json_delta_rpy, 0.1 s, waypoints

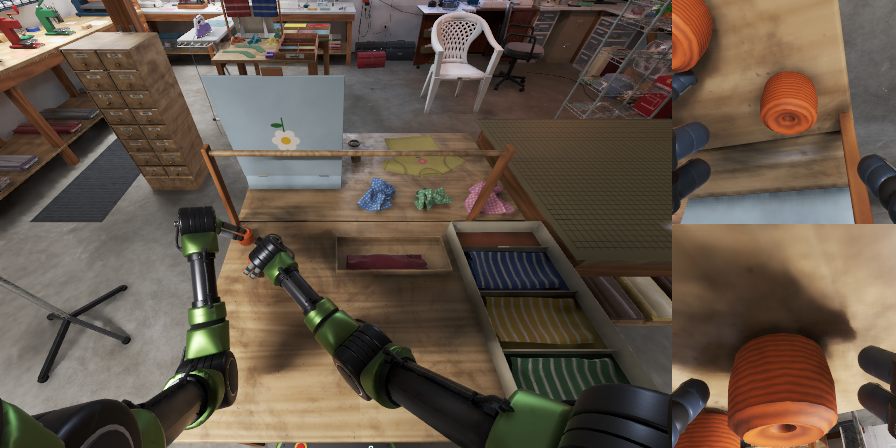R 620 262 30, 18 50 -85, -94 34 0, 85, tips 0 -52 145, 12 50 147, -12 50 147. L 675 349 126, 49 -20 -85, 38 93 0, 84, tips 0 51 146, 12 -50 147, -12 -50 147. Base. Head 0 48. Camera 113 2 781, 67 0 -74, 0 -100 0

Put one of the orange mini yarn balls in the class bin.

{"right": {"position": {"x": 0.0, "y": 0.0, "z": -0.1}, "rotation": {"roll": -0.3, "pitch": 0.1, "yaw": 0.1}, "grip": 0.62, "thumb": {"thumb_x": 0.0, "thumb_y": 4.5, "thumb_z": 0.0}, "index": {"index_x": 0.0, "index_y": -3.5, "index_z": 0.0}, "middle": {"middle_x": 0.0, "middle_y": -3.5, "middle_z": 0.0}}, "left": {"position": {"x": 0.0, "y": -0.1, "z": -0.1}, "rotation": {"roll": 0.4, "pitch": 0.0, "yaw": 0.1}, "thumb": {"thumb_x": 0.0, "thumb_y": 0.3, "thumb_z": 0.0}, "index": {"index_x": 0.0, "index_y": -0.6, "index_z": -0.1}, "middle": {"middle_x": 0.0, "middle_y": -0.4, "middle_z": 0.0}}, "base": {"forward": 0.2, "left": 0.5, "turn_left": 0.0}, "head": {"pan": -0.2, "tilt": 0.0}}
